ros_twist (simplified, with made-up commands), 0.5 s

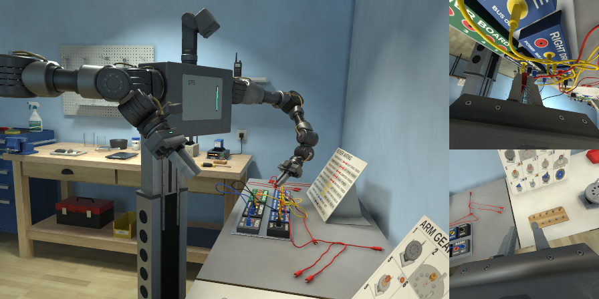R 469 -363 330, 65 30 -70, 42 -91 1, 32. L 264 372 120, -21 -74 -64, 96 -27 0, 11. Base. Camera 1018 -875 513, -65 74 -16, 75 66 3

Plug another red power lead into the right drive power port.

right_twist: {linear: {x: 0.000, y: 0.000, z: 0.000}, angular: {x: 0.00, y: 0.00, z: 0.00}}
right_gripper: {position: 0.032}
left_twist: {linear: {x: 0.041, y: 0.025, z: -0.064}, angular: {x: 0.00, y: 0.01, z: 0.00}}
left_gripper: {position: 0.000}
cmd_vel: {linear: {x: 0.000, y: 0.000}, angular: {z: 0.000}}
